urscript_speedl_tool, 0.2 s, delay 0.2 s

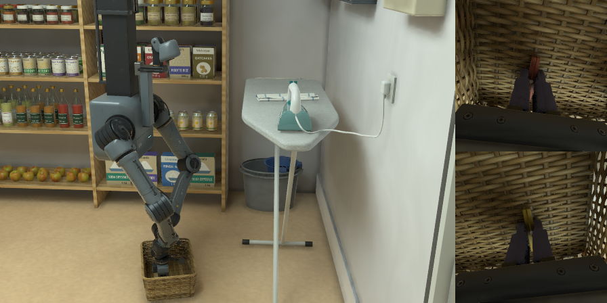R -289 1361 2094, 0 100 1, 18 1 -98, 12. L -317 1361 2242, 0 100 0, 18 0 -98, 11. Base. Camera 1383, 0 32 95, 100 -1 0

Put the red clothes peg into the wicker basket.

speedl(in_tool([0.000, 0.000, 0.000, 0.00, 0.00, 0.00]), a=5) # right
rq_move(148) # right
speedl(in_tool([0.000, 0.000, 0.000, 0.00, 0.00, 0.00]), a=5) # left
rq_move(145) # left
set_base([0.000, 0.000, 0.00])
